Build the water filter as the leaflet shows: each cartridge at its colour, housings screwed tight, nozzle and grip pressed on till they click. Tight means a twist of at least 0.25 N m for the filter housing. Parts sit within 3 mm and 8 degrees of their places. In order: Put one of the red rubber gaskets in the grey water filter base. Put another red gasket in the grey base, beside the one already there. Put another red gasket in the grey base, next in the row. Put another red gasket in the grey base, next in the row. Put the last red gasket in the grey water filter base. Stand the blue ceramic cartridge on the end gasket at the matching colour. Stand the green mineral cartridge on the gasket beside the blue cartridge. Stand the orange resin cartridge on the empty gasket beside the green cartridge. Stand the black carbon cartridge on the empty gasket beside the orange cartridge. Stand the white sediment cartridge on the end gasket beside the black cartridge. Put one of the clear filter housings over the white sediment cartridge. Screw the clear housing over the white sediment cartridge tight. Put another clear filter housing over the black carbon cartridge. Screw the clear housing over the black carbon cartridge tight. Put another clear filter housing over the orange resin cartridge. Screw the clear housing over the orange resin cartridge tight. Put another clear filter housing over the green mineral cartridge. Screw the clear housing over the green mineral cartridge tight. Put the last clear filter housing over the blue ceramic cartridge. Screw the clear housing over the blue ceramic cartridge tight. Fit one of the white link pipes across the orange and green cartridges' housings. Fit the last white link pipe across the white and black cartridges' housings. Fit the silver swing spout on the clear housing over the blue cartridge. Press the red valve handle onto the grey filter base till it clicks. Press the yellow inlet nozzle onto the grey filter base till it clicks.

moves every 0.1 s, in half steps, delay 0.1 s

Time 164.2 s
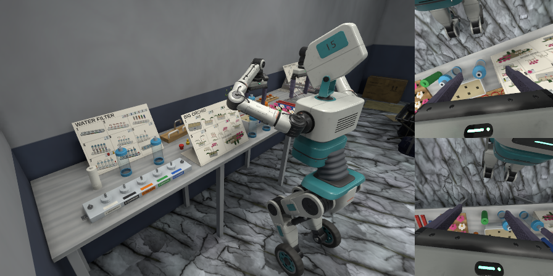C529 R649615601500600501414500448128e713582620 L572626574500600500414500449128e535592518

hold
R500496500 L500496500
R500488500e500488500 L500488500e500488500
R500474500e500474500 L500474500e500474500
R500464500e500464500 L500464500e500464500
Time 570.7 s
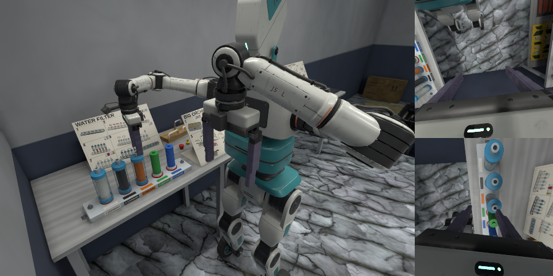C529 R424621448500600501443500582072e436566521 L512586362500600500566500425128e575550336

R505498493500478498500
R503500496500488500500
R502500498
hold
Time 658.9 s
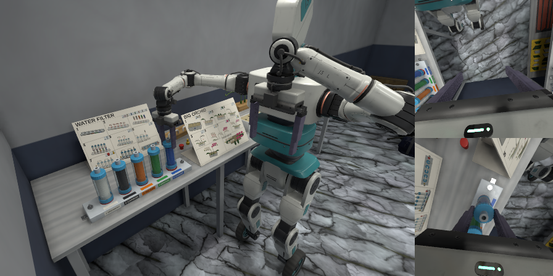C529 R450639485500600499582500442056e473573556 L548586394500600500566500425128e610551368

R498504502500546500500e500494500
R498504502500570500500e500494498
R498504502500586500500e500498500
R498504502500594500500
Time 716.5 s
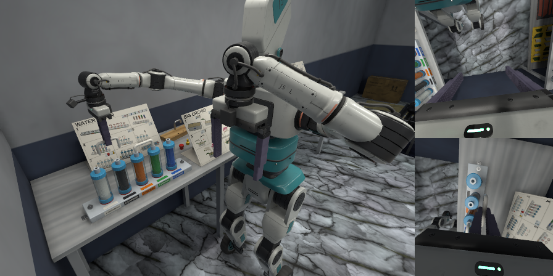C529 R389614447501600501433500574011e437562504 L514586365500600500566500425128e577551339

B521500500
B507500500
hold
hold
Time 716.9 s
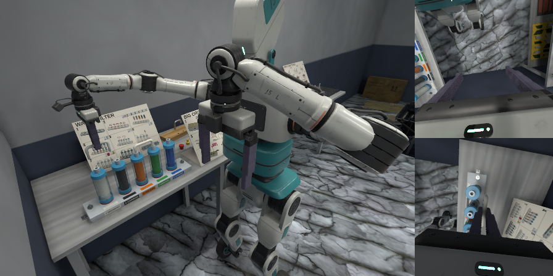C529 R385614443501600501433500574011e432562500 L511586361500600500566500425128e573551335

hold
hold
hold
hold
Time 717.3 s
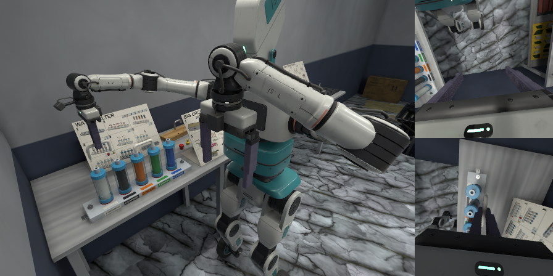C529 R385614444500600501433500574011e433562501 L511586361500600500566500425128e573551335

hold
hold
hold
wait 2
R511502489
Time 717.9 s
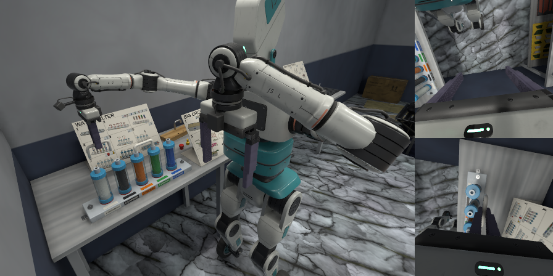C529 R385614444500600501433500574011e433562501 L511586361500600500566500425128e573551335

R521504477
R529506472
R531506470
R527510472
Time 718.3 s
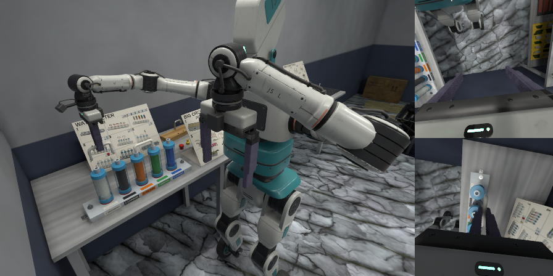C529 R390615439500600501433500574011e432562499 L511586361500600500566500425128e573551335

R521516477
R513518488
R504518498
R500512500
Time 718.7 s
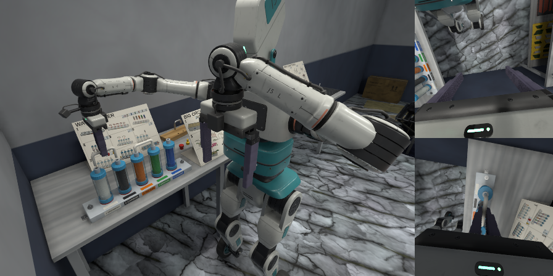C529 R394618435500600501432500574011e432564499 L511586361500600500566500425128e573551335

hold
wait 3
R500500502
hold
R500498502
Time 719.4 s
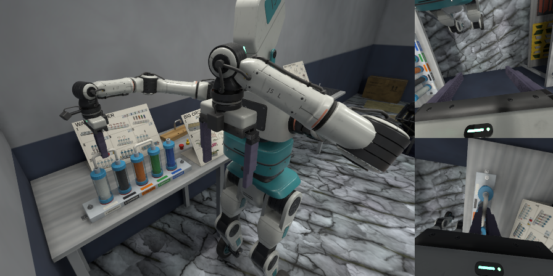C529 R394619435500600501433500574011e432564499 L511586361500600500566500425128e573551335

hold
hold
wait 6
R500504500
R500508498
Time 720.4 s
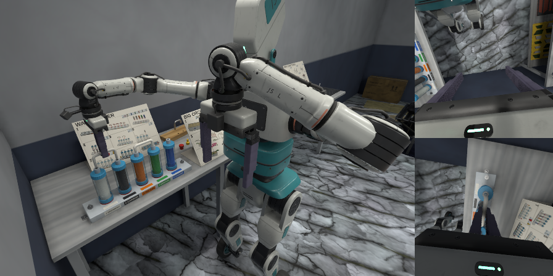C529 R394619435500600501433500574011e432564499 L511586361500600500566500425128e573551335

R498510498
R500512500
R500514500
R500514500
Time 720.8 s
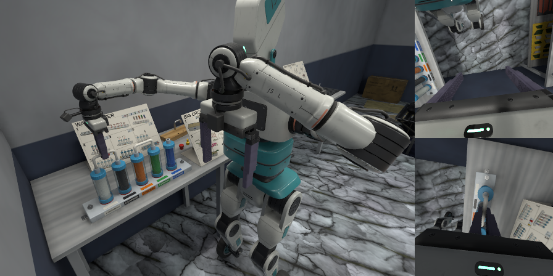C529 R394622435501600501433500574011e432565499 L511586361500600500566500425128e573551335

R500514500
R500514500
R500512500
R500512500
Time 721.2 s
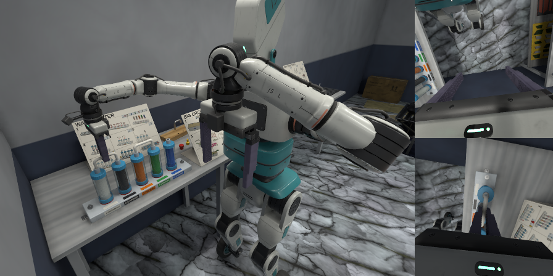C529 R394625435500600501433500574011e432566500 L511586361500600500566500425128e573551335

R500512500
R500514500
hold
hold
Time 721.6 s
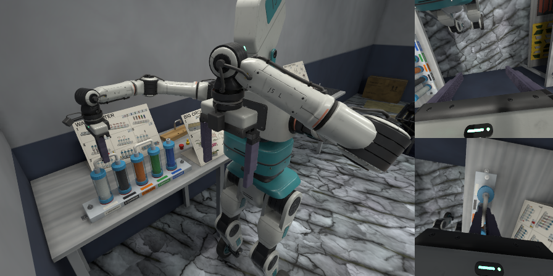C529 R394625435500600500433500574011e432567500 L511586361500600500566500425128e573551335

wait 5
R500508500500500500525
R500502500
R500500500
hold
hold
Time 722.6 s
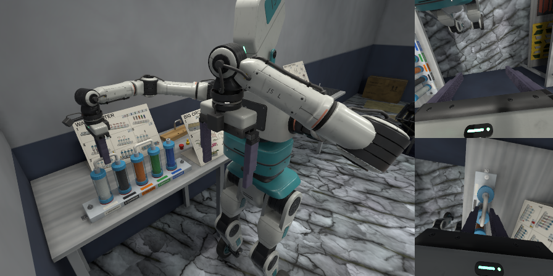C529 R394625435500600501433500574036e432567500 L511586361500600500566500425128e573551335

hold
hold
hold
R500480500
R500458504
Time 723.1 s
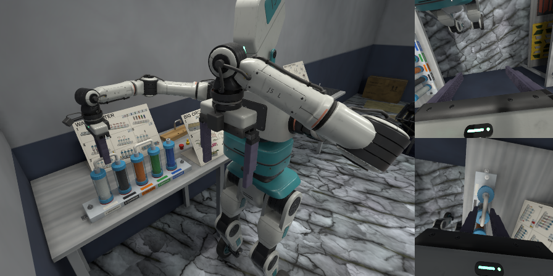C529 R394623435500600500433500574036e432566500 L511586361500600500566500425128e573551335

R500452520
R497460541
R494476563500498500500
R494492581
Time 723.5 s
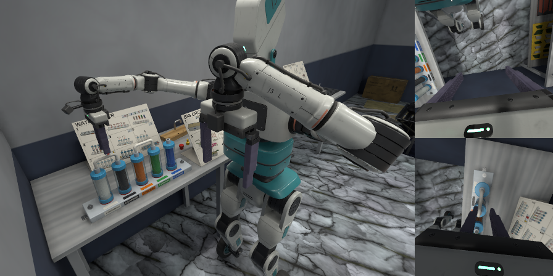C529 R393615443500600500432500573036e433563506 L511586361500600500566500425128e573551335

R495500587500498498500
R495500587
R496500583502498500500
R495500577502498500500
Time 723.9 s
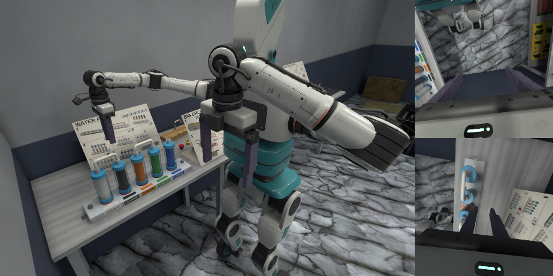C529 R392615462500600500431500572036e436566522 L511586361500600500566500425128e573551335

R496500567
R498500553500498498500
R500500530
hold
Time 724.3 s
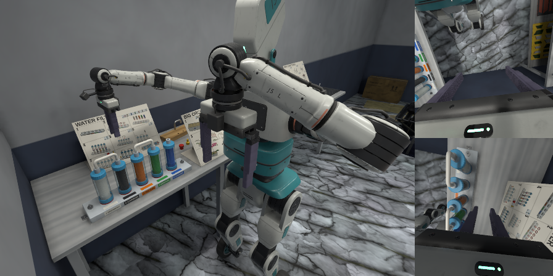C529 R392615474501600500430501572036e439567530 L511586361500600500566500425128e573551335

hold
hold
hold
hold
B496500500
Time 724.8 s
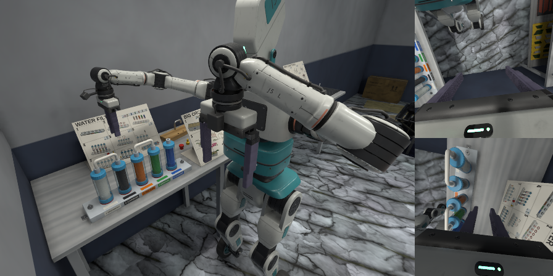C529 R392615474501600500430500572036e439567530 L511586361500600500566500425128e573551335

B488500500
B475500500
R502498504500500502500 B463500500
B453500500
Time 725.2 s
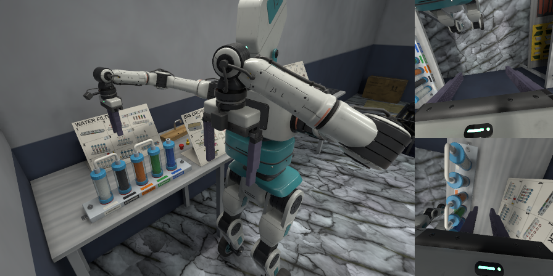C529 R397615479501600501430500572036e446567536 L516586366500600500566500425128e581551342

B445500500
B440500500
B439500500
B440500500
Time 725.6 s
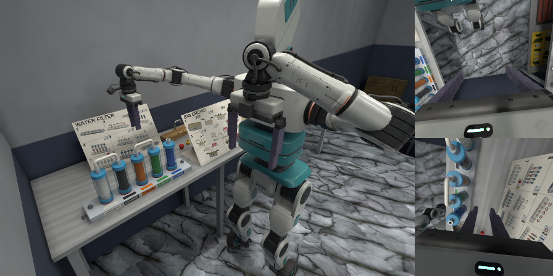C529 R416615496500600501430500572036e466567554 L535586383500600500566500425128e600551359

B444500500
B451500500
B460500500
B470500500
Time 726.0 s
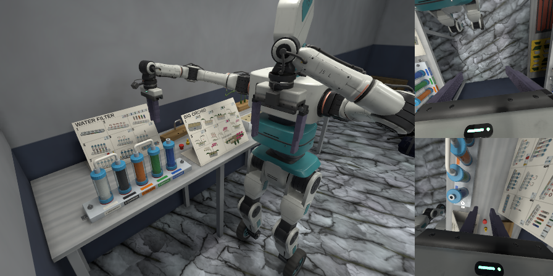C529 R434615512500600500430500572036e483567569 L553586399500600500566500425128e617551374

B482500500
hold
hold
B500500500
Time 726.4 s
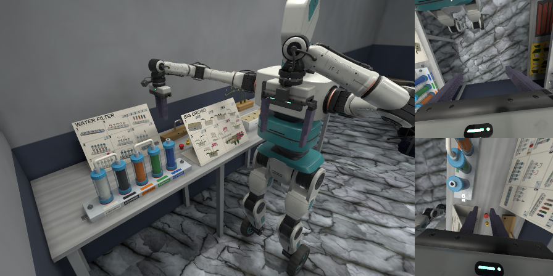C529 R439615516500600500430500572036e486567572 L558586403500600500566500425128e620551377

hold
hold
hold
hold
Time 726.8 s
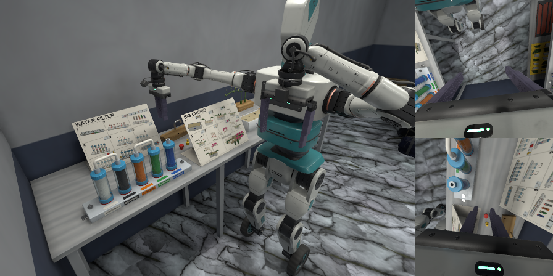C529 R439615516500600501430500572036e486567572 L558586403500600500566500425128e620551377

R500500502
R500504518
R496510537
R494514551500498500500
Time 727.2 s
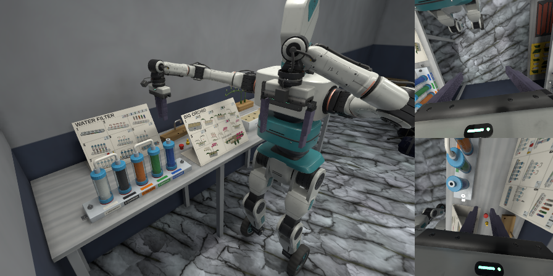C529 R439616519500600501430500572036e487568575 L558586403500600500566500425128e620551377

R495516561
R497520573500496500500
R494522581
R494522585500498500500
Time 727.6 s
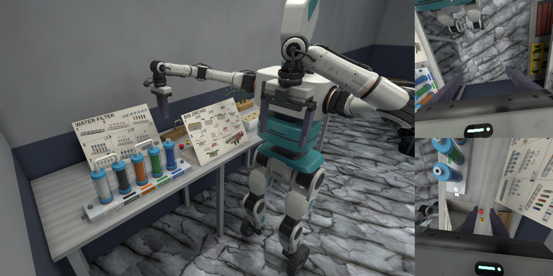C529 R438620533500600500429500570036e493571584 L558586403500600500566500425128e620551377

R496522585500498500500
R498524585500496500500
R500524585
R502524584502498500500
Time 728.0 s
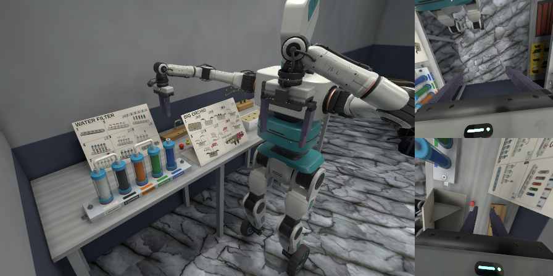C529 R437625552500600500427500568036e501574594 L558586403500600500566500425128e620551377

R504524584502498500500
R510526583500498500500
R512526583500498500500
R514526583
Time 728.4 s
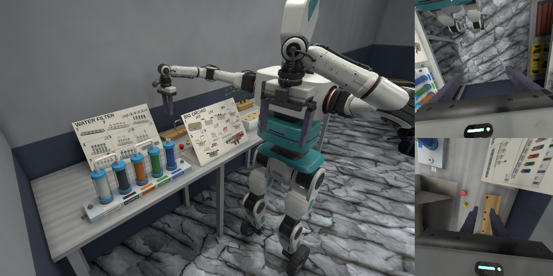C529 R439630571500600500426500567036e509576601 L558586403500600500566500425128e620551377

R516526581500498500500e537514526
R516528579500496500500e535516522
R513530571
R510540551
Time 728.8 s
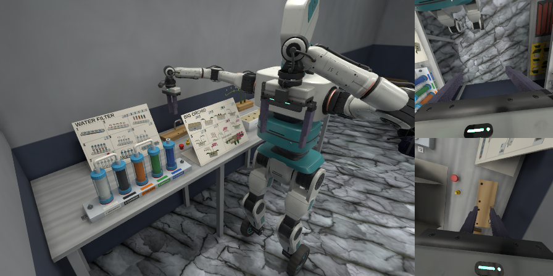C529 R442637589500600500424500566036e516579606 L558586403500600500566500425128e620551377

R506548533
R502544518
R499536506
R498522502
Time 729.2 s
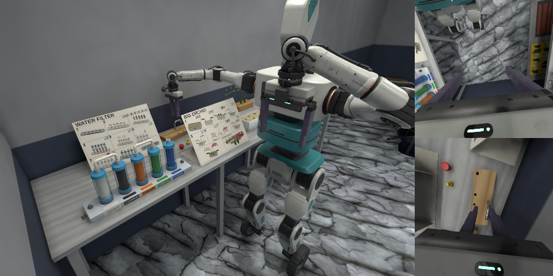C529 R443646596500600500424500566036e518579607 L558586403500600500566500425128e620551377

hold
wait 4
R500500498
hold
R500500498
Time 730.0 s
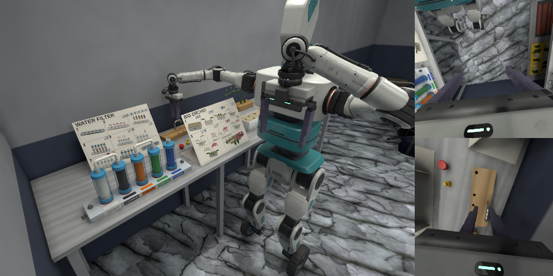C529 R443648596500600500425500566036e518579607 L558586403500600500566500425128e620551377

hold
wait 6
R493514507500498500496
R487530512
R486542514
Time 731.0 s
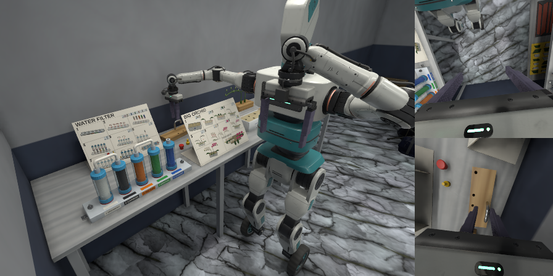C529 R442651597500600500424500565036e517578606 L558586403500600500566500425128e620551377

R487548512500498500506
R493546507
R498542502500500502500
R500534500
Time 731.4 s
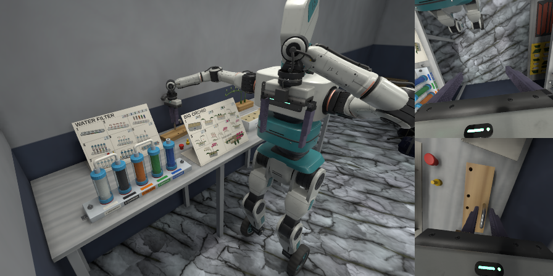C529 R440661598500600500423500564032e514578604 L558586403500600500566500425128e620551377

R500524500
R500512500
hold
hold
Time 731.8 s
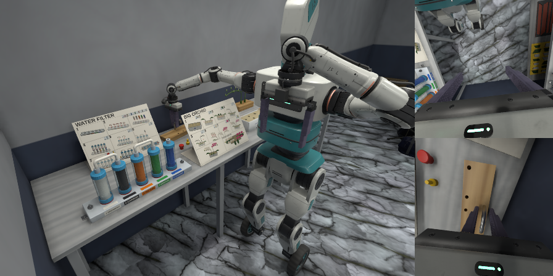C529 R440665598500600500424500564032e513578604 L558586403500600500566500425128e620551377

R500498500500500500495
hold
hold
hold
R500500500500500500495
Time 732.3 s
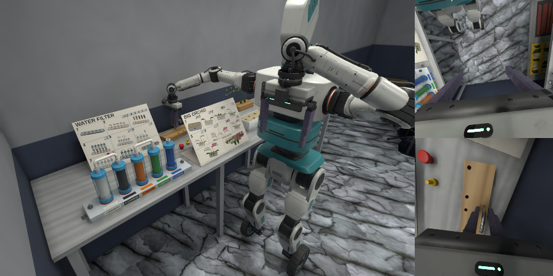C529 R440665598500600500424500564027e513578604 L558586403500600500566500425128e620551377

hold
R500500500500500500495
hold
R500500500500500500495
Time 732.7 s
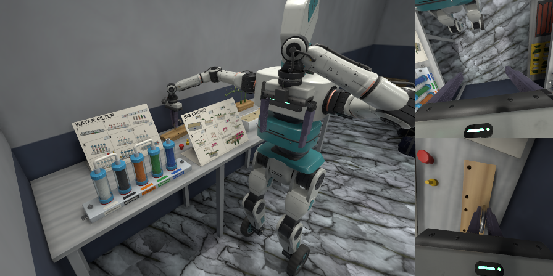C529 R440665598500600500424500564017e513578604 L558586403500600500566500425128e620551377

hold
R500500500500500500497
hold
R500500500500500500497
R500500500500500500497
R500500500500500500497
R500500500500500500497
R500500500500500500497
R500500500500500500497
R500500500500500500497
R500500500500500500497
R500500500500500500497
R500500500500500500497
R500500500500500500497
R500492500500500500497e504506501
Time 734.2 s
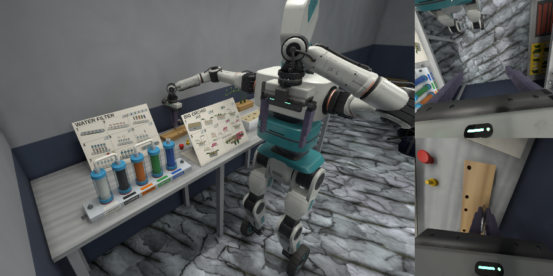C529 R440665598500600500424500564011e513578604 L558586403500600500566500425128e620551377

R500480500500500500497e506508503
R500468500500500500497
R500462500500500500497
R500454500500500500497
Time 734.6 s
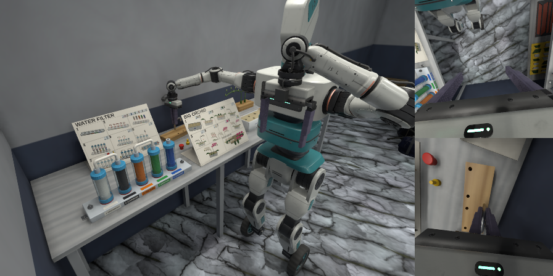C529 R440658598500600500424500564011e515579605 L558586403500600500566500425128e620551377

R500446496500502500497
R496442480500506500497
R493444463500510500497
R489448445502516500504
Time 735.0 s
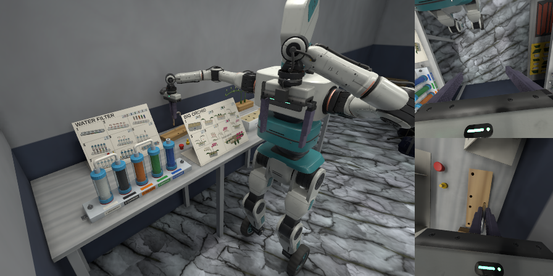C529 R439646594499600500426499568011e515578605 L558586403500600500566500425128e620551377

R485454431500522498500
R484458423500524498500
R484458421500524500500
R484458421500524500500
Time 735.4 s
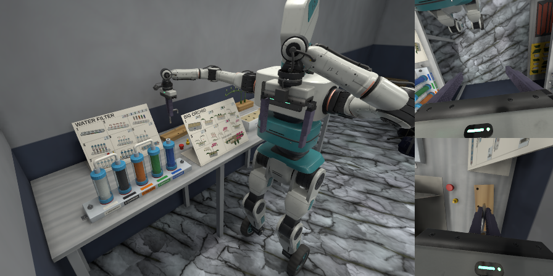C529 R436636578500600501440499580011e508576600 L558586403500600500566500425128e620551377

R486460423498524500500
R486464423498526500500
R486464421500528500500
R486464419500530500500
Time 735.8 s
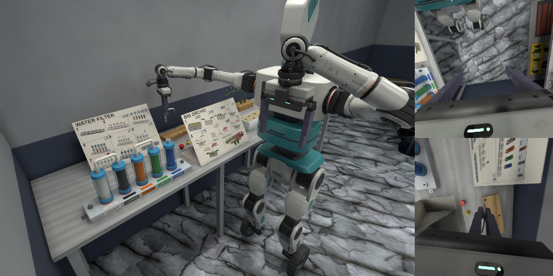C529 R433627561500600500457500590011e500574593 L558586403500600500566500425128e620551377

R488464419500530500500e462478454
R488464419500530500500e464476452
R488464419498532500500e466478450
R492466420498534500500
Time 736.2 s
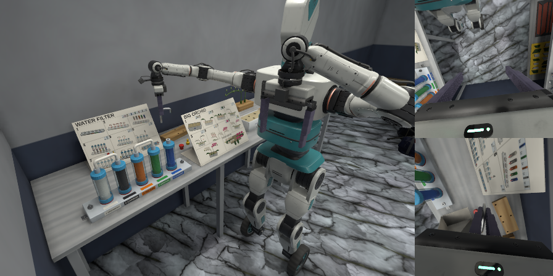C529 R430619543500600500480500598011e492570582 L558586403500600500566500425128e620551377

R494466420500534500500
R500472419500534500500
R506478421500534500500
R513482426498534500500
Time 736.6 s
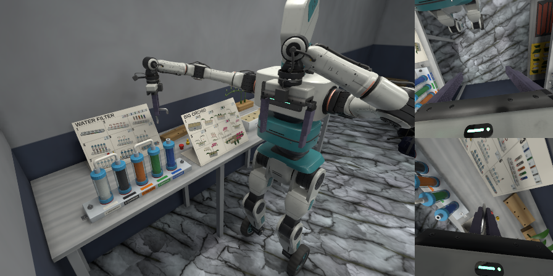C529 R430613525500600500506500600011e486566571 L558586403500600500566500425128e620551377

R517484429498534500500
R524488431500536500500
R530492432500536500500
R536496435500534500500
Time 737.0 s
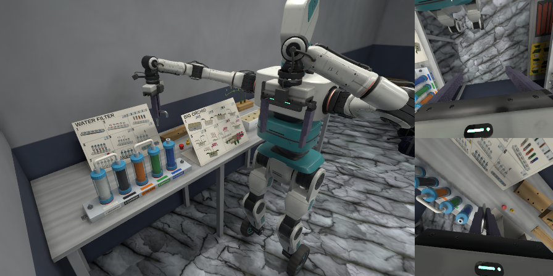C529 R435610509500600500533500594011e483564563 L558586403500600500566500425128e620551377

R539498437498534500500
R537498441498534498500
R536496445500530498500
R532498450500528500500
